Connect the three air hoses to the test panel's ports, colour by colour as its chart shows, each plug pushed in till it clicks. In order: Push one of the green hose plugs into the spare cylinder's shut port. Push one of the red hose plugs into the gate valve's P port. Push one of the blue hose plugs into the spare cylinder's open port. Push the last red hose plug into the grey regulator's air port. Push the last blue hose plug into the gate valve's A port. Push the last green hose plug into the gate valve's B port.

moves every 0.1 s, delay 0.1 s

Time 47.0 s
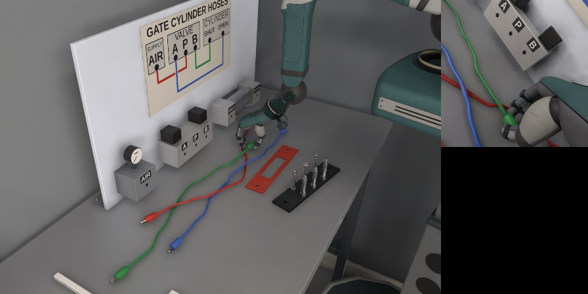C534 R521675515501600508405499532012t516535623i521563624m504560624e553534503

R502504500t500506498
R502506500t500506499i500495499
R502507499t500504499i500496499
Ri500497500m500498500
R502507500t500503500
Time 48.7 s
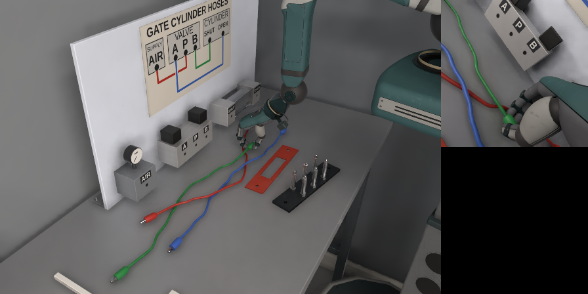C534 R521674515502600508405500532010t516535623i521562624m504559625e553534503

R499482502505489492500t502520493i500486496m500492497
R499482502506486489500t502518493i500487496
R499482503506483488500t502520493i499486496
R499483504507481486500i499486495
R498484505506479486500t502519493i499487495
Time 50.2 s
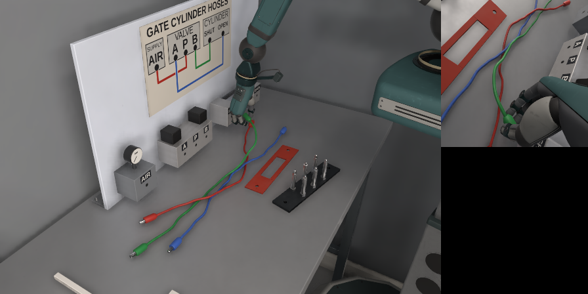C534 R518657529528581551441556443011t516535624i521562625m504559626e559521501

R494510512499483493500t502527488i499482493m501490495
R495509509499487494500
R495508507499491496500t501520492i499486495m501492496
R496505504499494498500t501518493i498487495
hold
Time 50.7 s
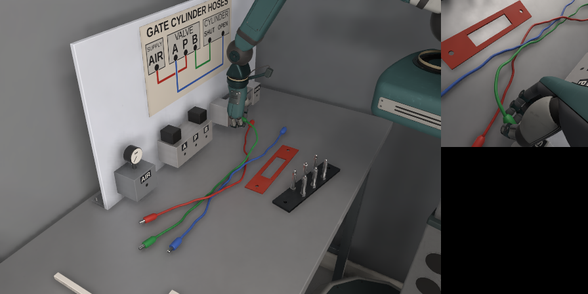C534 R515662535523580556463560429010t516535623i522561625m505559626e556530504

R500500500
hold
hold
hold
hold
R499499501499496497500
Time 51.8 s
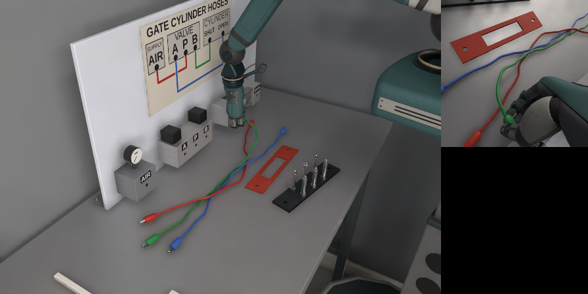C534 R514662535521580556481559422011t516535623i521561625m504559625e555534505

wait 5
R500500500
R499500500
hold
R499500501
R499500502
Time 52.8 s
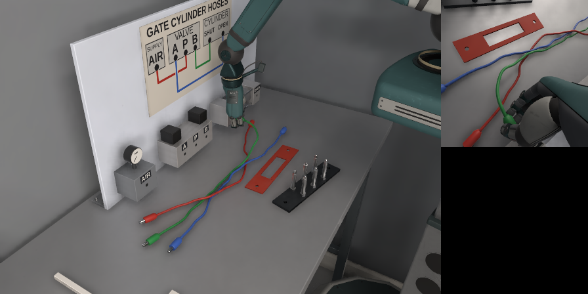C534 R513662535521580556482559421011t516535623i521561625m504559625e554534505

R498500502
R497500502
R497500501
R498499501
hold
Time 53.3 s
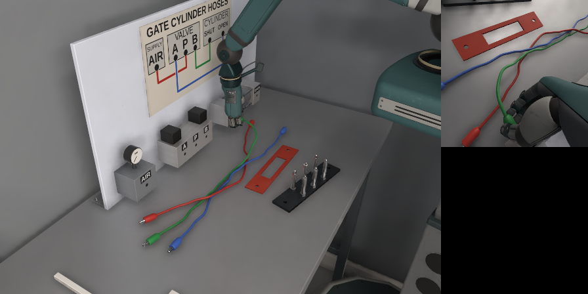C534 R512662536521580556482559421011t516535623i521562625m504559625e554535505

hold
Rt500520492
Rt500525490i500484494m500491496
R498499501499498498500t501527488i500482493m500490496
R497498502498497497500
R496499502t500524490i498484494m500491496
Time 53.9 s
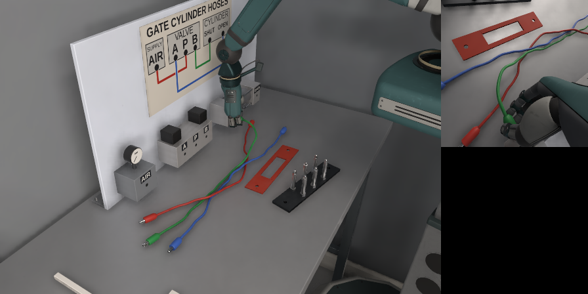C534 R512662536521581555484559421010t516535623i522561625m504559625e554536506

R496500503499499499500t500527488i498482493m501490495
R495500503
R495500503500499500500
R493500504
R492500505
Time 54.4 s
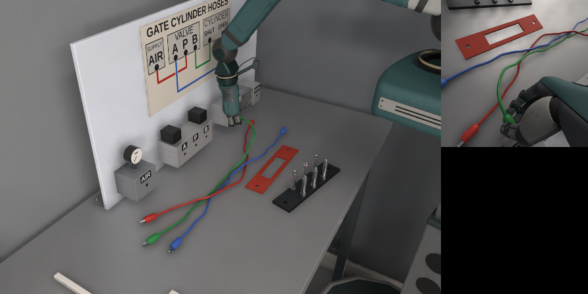C534 R511661537522581555487558420010t517535623i522562625m505559626e553538506

R490500506500499501500
R489500507500498501500
R490500506
Rt500525489i497480492m500489495
R495499502
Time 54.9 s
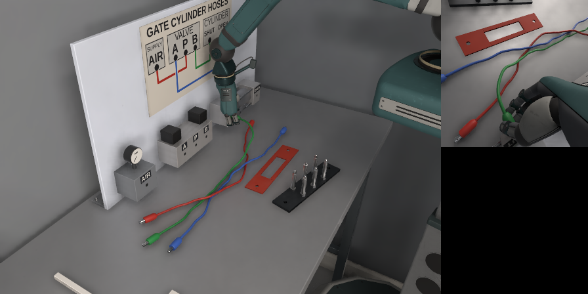C534 R509662538522581555488558419009t519537623i523564626m505559626e553540506

R498499500501501501500
R498499500
hold
hold
Rt500513495i499489496m500494497
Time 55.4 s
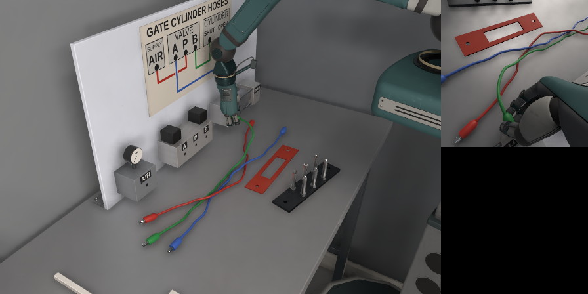C534 R509662538522581555487558419009t519537623i522563626m505559626e553539506

Rt501500500i500499500m500499500
R498500500t500498500i500502500m500502500
R499499499t500496500i500504500m500504500
R501492494500499500500t498489500i500510499m500513499
R503485488500499501500t496487500i499510499m500511499
R511481485503508504500t496491501i499504500
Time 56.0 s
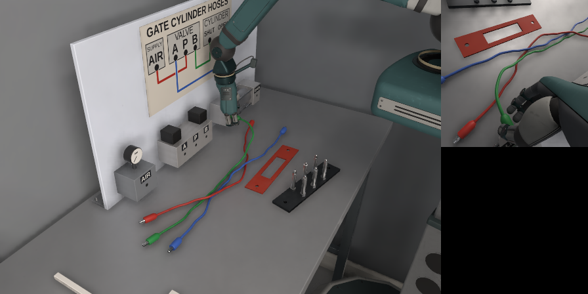C534 R509659537521581555488558419025t519529624i522571625m504567625e553538505

R519481486505519507500i499499500m500502500
R523482491505527510500i500497500
R524484496505531512500
R522486501504533513500
R520487504503534513500
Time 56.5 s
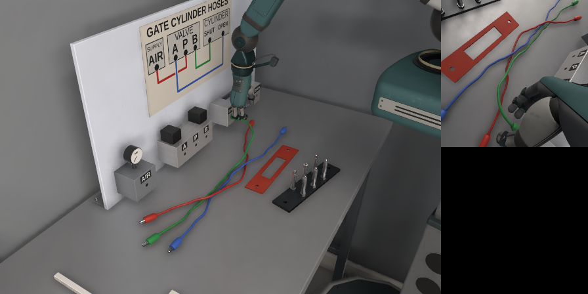C534 R519650532529580552448559438034t516522624i521572625m504572625e560520502

R520491508502534514500
R520495510501534514500
R519499513500534514500
R517502515499534515500
R515506517499533516500
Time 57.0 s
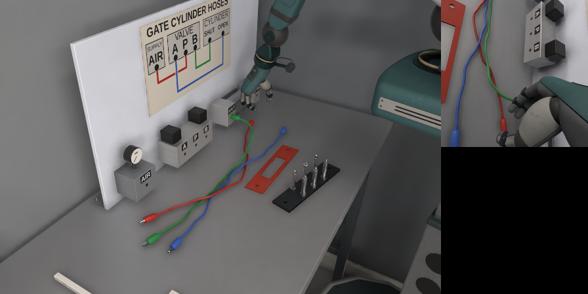C534 R530647536534588533410541485034t516522624i521572625m504572625e569510505

R512508518498532517500
R509511519498532517500
R505514519497530518500
R501517518497526517500
R498518516497522515500
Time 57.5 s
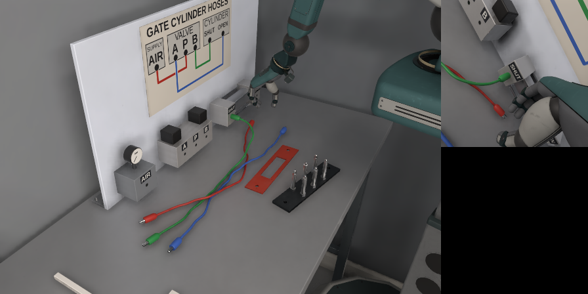C534 R534653544518598512408512538034t516522624i521572625m504572625e572513512

R497518513498516512500
R497516509499511509500
R498509504499506505500
hold
R500500500
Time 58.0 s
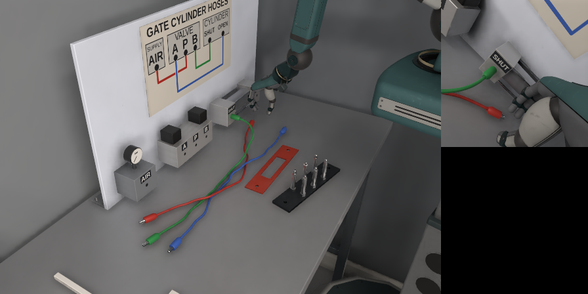C534 R532660549504600506418500558034t516522624i521572625m504572625e570522519

hold
R500501500t500493500i500506500m500506500
R499503498t500482500i500518500m500518500
R499506495500499500500t500471500i500528500m500527500
R497509492500498500500i500523500m500524501
R496511492500498500500t500483499m500517500
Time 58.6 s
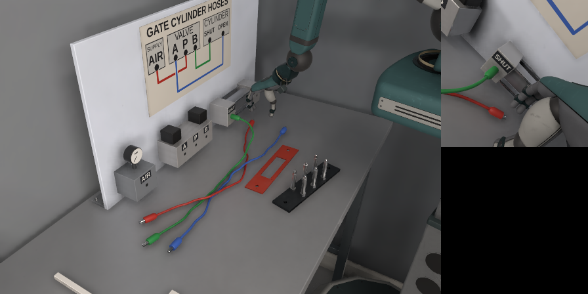C534 R532662548504600506418500557066t515507625i521588626m504588626e569523519

R497515494500498500500i500505499
R498518496i500503499m500503499
R499517498
R500515499
R500512499
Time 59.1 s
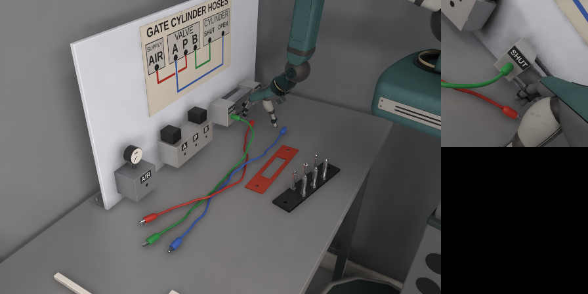C534 R530670545504600507416500555096t516490623i522603625m504604625e565530519

R500509500
R500505500
hold
hold
hold
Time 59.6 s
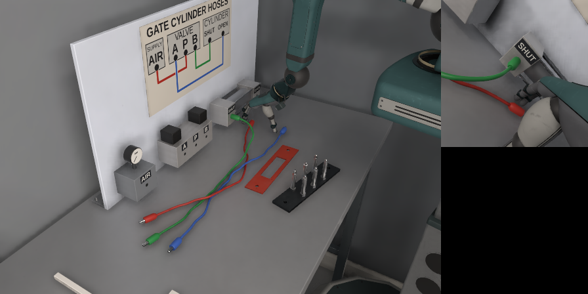C534 R530674545504600507416500555096t516490623i522604624m504604625e564534520

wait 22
Rt500512501i500489501m500492500
R501501500t500516501i500485501m500488500
R501502501i500486500m500488500
R501502501t499511500i500488500m500488500
R501502501t499512500i500488500m500488500
R500502500t500513500i500487500m500488500
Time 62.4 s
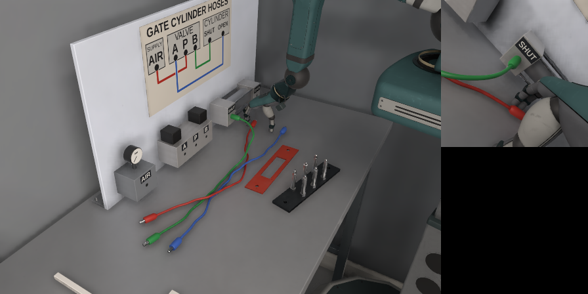C534 R531674545504600507416500555068t515506624i521587625m504591625e564534520

R500501500t500511500i500488500m500488500
R501501500500500500500t500510500i500488500m500488500
Rt500509500i500489500m500488500
Rt500508500i500495500m500495500
Rt500504500i500496500m500495500
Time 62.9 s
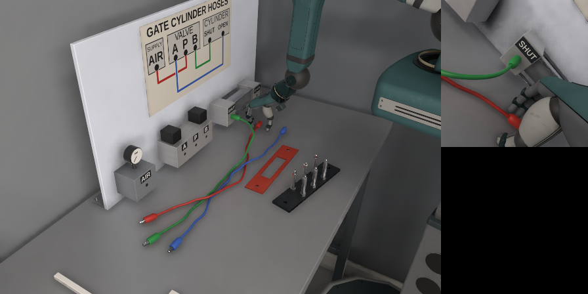C534 R531674545504600507416499555034t515522625i521570626m504572625e564535521

Rt500501499m500499499
Rt501511497i499490498m500494499
R501501502t501509498i499492498m500496499
R501499504500501500500t501504499i500497499m500498500
R501498506t500495502i500505501m500502501
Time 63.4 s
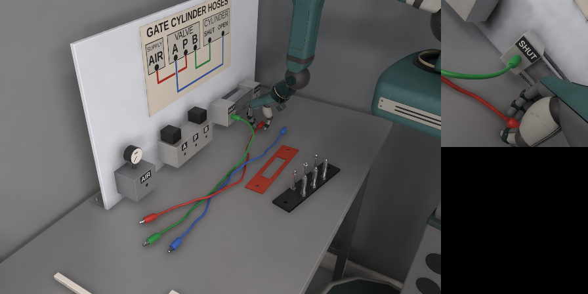C534 R531675545504600507417500555016t516532623i521561624m504565625e564535521

R501499507500501500500t499492502i501507502
R501501506500501500500i500505501
R501503505500501500500m500501500
Rt500499500
hold
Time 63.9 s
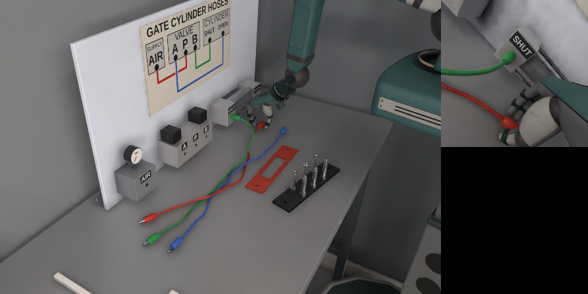C534 R531674548504600507418499557026t515526625i521567625m504567625e565535522

Ri500501500
hold
Rt499502500i501500500m500499500
Rt500506499i500497500m500498500
Rt501516496i500491498m500495498
Rt502524492i499485495m500492497
Rt502522492i499485495m500492497
Rt501515495i499489497
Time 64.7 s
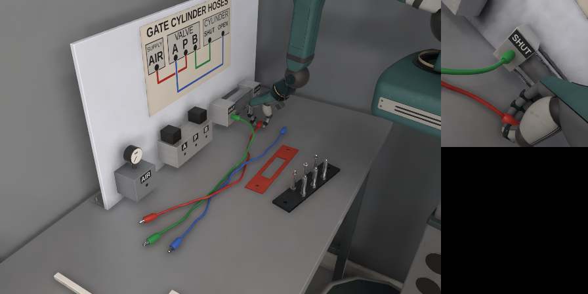C534 R531675549504600507418499557012t516536622i521562624m504564624e565535522

Rt501514495
R501502500t501513495i500490497m500495498
R501504500t500512496i500492497m500496499
Rt500509497i500494498m500497499
R501505500t500508497
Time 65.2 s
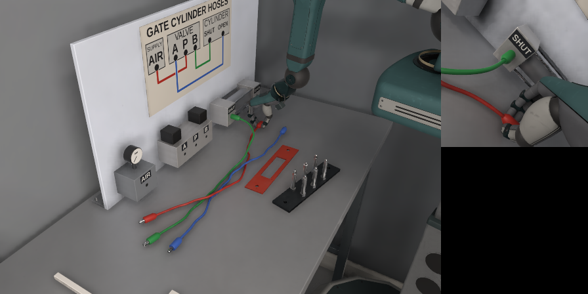C534 R531675549504600507418499557012t516535623i521562624m504564624e565535522

Rt500507498i500495499
Ri500496499m500497499
Rt500508498
Ri500495499
hold
Rt501517494i500490497m501494498
Rt502523490i499486495m501492497
Rt502524490i499485495
Rt502524490i499484494m500491497
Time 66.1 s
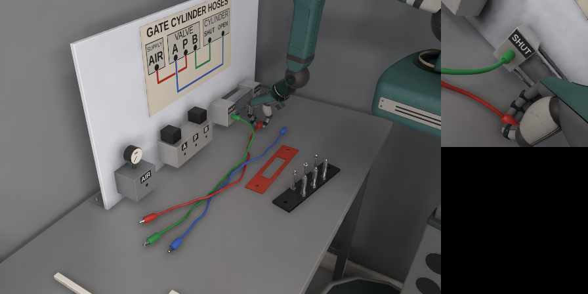C534 R531675549504600507418499557012t516535623i521561624m505563624e565536522

R502501500
R503497500
R501488499500499499500
R498478498500498498500
R496469496500495496500
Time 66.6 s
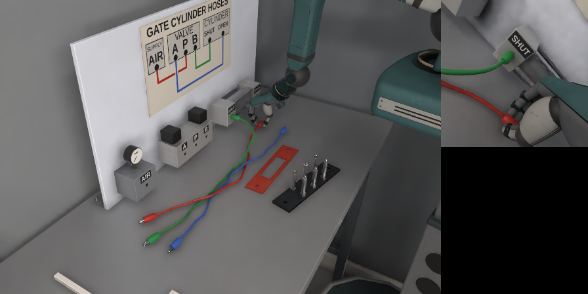C534 R531673548504600507418499557011t515536623i520561624m504563625e566533522

R494463494500493495500t503525489i500483494m500490497
R492457490501490493500
R491455484501487492500
R487454478501484491500
R483455474501481490500
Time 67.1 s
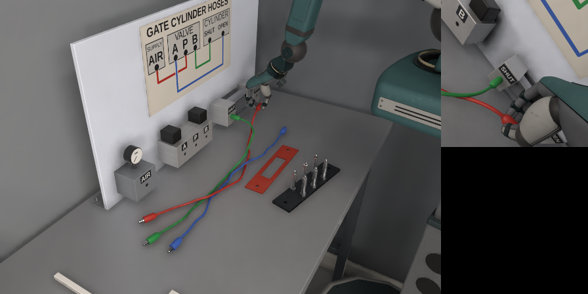C534 R528653544513599510410507544011t515536623i521561625m504562625e571515513

R481458470501479489500
R480462468501478489500
R480468465502477489500
R479474461502476490500
R478483459501476490500
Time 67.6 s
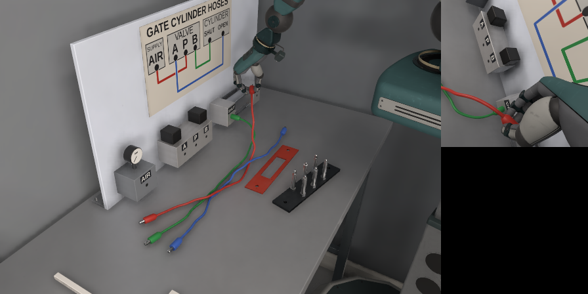C534 R520632530525595520403524508011t515536623i521561625m504562625e576500497

R476491458501476491500
R475500459502476491500
R474507459502476491500
R473514459502476491500
R472521460502476492500
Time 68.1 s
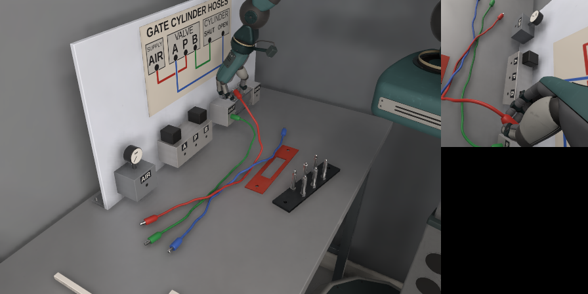C534 R508628510528589535414540468011t515536623i521561625m504562625e570501487

R473529463502477492500
R474537467501479493500
R477542474501483494500
R479543481501485494500
R484540489501489496500
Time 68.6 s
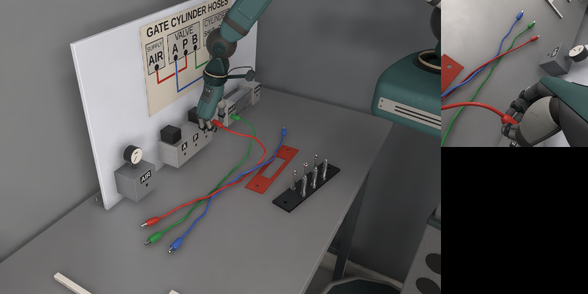C534 R494644493524584548439552440011t515536623i521561625m504562625e554519480

R488534495501492497500
R492526499500495498500
R495519500500496499500
R497512500
hold
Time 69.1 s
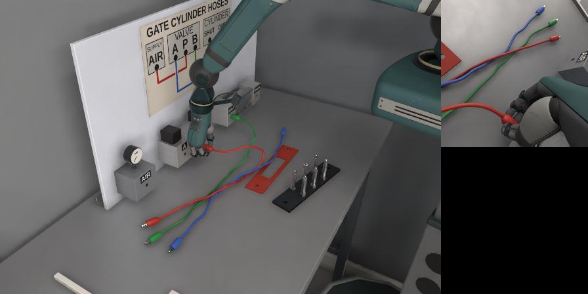C534 R488661491523582552452556433011t515536623i521561625m504562625e546536478

hold
hold
R500500501500500500500
R499500503500500499500
R498499506500501498500
